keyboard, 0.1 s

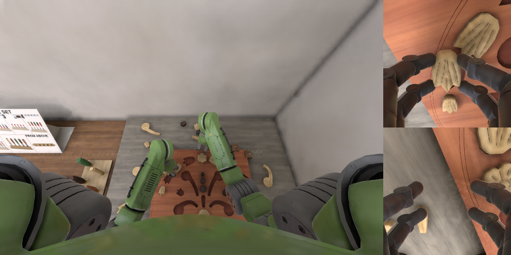R 75 778 327, 1 100 -1, -38 -1 -93, 53, tips 18 -34 146, 18 34 146, -18 34 146, -18 -34 147. L -127 767 177, -5 100 -8, 95 3 -31, 21, tips 19 17 146, 18 -20 146, -18 -22 146, -18 22 146. Base. Head 0 60. Camera 843, 0 87 50, 100 0 0

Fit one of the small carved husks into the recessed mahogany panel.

R> a12 f5 w18 L> f1 s8 k1 e2 x15
